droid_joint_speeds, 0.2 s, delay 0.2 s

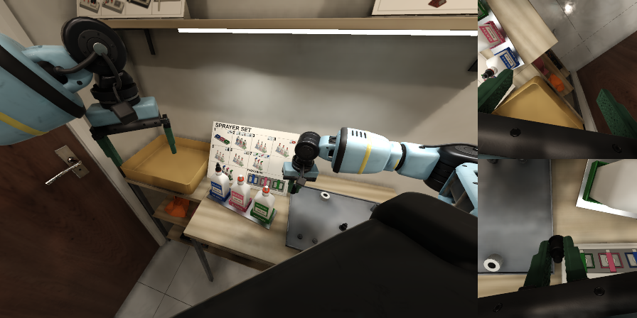R joints 84 70 -86 110 80 -81 68, 403 -381 144, 0 0 -100, 46 89 0, 17. L joints 109 16 -72 84 -84 111 -110, 467 61 405, 0 0 -100, 0 100 0, 110. Torso joints 504. Base. Camera 110 -32 639, 71 -28 -65, -37 -93 0

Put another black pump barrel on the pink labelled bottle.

[0.35, -0.75, -0.04, -0.41, 0.17, -0.28, 0.32, 1.00, -0.02, 0.00, -0.01, 0.00, 0.00, -0.01, -0.01, 0.00, 0.004, 0.000, 0.000, 0.00]
